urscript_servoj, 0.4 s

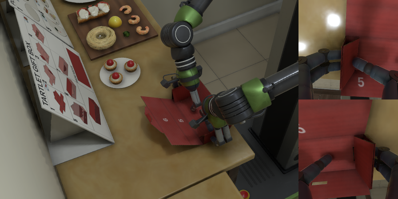R joints -25 -12 84 40 -61 97, 329 -42 15, 0 -3 -100, 1 -100 3, 63, tips 0 -40 141, 12 41 143, -12 41 143. L joints -8 -15 86 42 -70 84, 327 114 17, 0 0 -100, 0 -100 0, 15, tips 0 15 129, 12 -17 130, -12 -17 130. Torso joints 816. Base. Camera 723 640 1014, -23 -58 -78, -90 44 -7
servoj([-0.4287, -0.2069, 1.4606, 0.7057, -1.0597, 1.6977]) # right
rq_move(127) # right
set_thumb([0.000, -0.040, 0.141]) # right
set_index([0.012, 0.041, 0.143]) # right
set_middle([-0.012, 0.041, 0.143]) # right
servoj([-0.1476, -0.2660, 1.5084, 0.7411, -1.2262, 1.4666]) # left
rq_move(225) # left
set_thumb([0.000, 0.015, 0.129]) # left
set_index([0.012, -0.017, 0.130]) # left
set_middle([-0.012, -0.017, 0.130]) # left
set_torso([0.816])
set_base([0.000, 0.000, 0.0000])

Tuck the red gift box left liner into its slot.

servoj([-0.4411, -0.2000, 1.4389, 0.6799, -1.0488, 1.7133]) # right
rq_move(122) # right
set_thumb([0.000, -0.043, 0.142]) # right
set_index([0.012, 0.042, 0.143]) # right
set_middle([-0.012, 0.040, 0.143]) # right
servoj([-0.1357, -0.2665, 1.5116, 0.7390, -1.2357, 1.4600]) # left
rq_move(255) # left
set_thumb([0.000, 0.009, 0.127]) # left
set_index([0.012, -0.009, 0.128]) # left
set_middle([-0.012, -0.009, 0.127]) # left
set_base([0.000, 0.000, 0.0002])
